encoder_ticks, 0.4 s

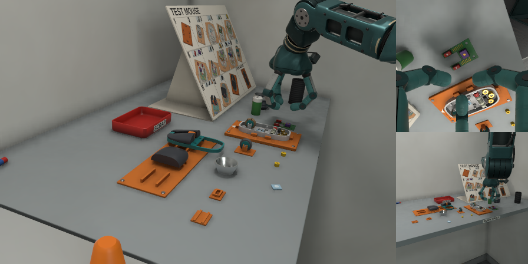R joints 74 7 92 -19 -64 -151, 164 -399 52, 0 0 -100, 17 98 0, 33, tips 0 -25 136, 21 12 137, -22 13 137. Torso joints 813. Base. Camera 633 317 307, -31 -87 -38, -95 30 8
2886,2132,3099,1835,1322,332,33,0,-25,136,21,12,137,-22,13,137,813,0,0,2048

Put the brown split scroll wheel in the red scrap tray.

2816,2137,3113,1797,1278,395,33,0,-25,136,21,13,137,-22,13,137,813,0,0,2048
